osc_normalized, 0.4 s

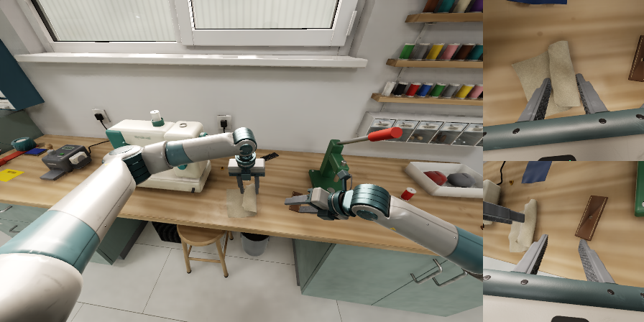R 564 -147 70, 48 48 -74, 0 -84 -54, 62. L 628 31 64, 15 -8 -99, 1 -100 8, 51. Base. Camera 142 8 588, 79 9 -61, 11 -99 0

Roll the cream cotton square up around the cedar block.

[-0.054, -0.090, -0.013, -0.010, -0.070, -0.048, -0.05, 0.016, -0.025, -0.193, 0.077, 0.004, -0.001, 0.34, 0.000, 0.000, 0.000]
